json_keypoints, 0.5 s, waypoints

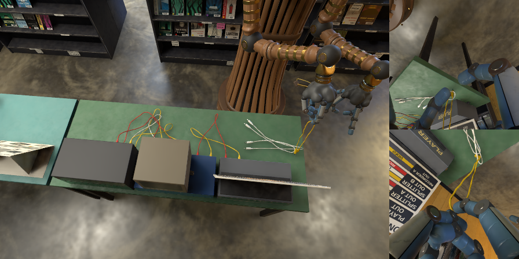R 655 107 1119, 56 9 -83, -4 100 7, 0, tips 0 17 152, 11 0 177, 0 -24 111, -10 0 176. L 512 328 956, 26 -18 -95, 5 98 -17, 26, tips 0 22 163, 146 0 157, 0 -23 163, -144 0 159. Base. Camera 1171 -346 2061, -41 -7 -91, -10 99 -3
{"right": {"points": [588.4, 96.8, 1218.4, 655.6, 97.1, 1118.5, 654.8, 117.0, 1120.0], "thumb": [0.0, 17.0, 152.0], "index": [10.7, 0.2, 177.0], "middle": [-0.1, -24.0, 111.1], "ring": [-10.2, 0.1, 176.4]}, "left": {"points": [481.4, 349.5, 1069.6, 513.4, 351.0, 951.7, 511.3, 305.9, 959.5], "thumb": [0.0, 22.4, 162.6], "index": [146.3, 0.2, 156.9], "middle": [0.1, -23.1, 163.0], "ring": [-144.1, -0.2, 159.3]}, "base": [0.0, 0.0, 0.000]}

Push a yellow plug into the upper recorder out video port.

{"right": {"points": [588.0, 96.5, 1219.0, 655.4, 96.8, 1119.2, 654.5, 116.7, 1120.7], "thumb": [0.0, 19.0, 150.9], "index": [0.1, -0.3, 171.1], "middle": [-0.1, -25.7, 113.1], "ring": [3.8, 0.6, 167.6]}, "left": {"points": [481.5, 349.3, 1069.6, 513.6, 351.0, 951.7, 511.4, 305.4, 959.6], "thumb": [0.0, 22.4, 162.7], "index": [147.2, 0.2, 156.6], "middle": [0.0, -23.2, 163.0], "ring": [-146.7, -0.2, 156.8]}, "base": [0.1, -0.1, 0.000]}
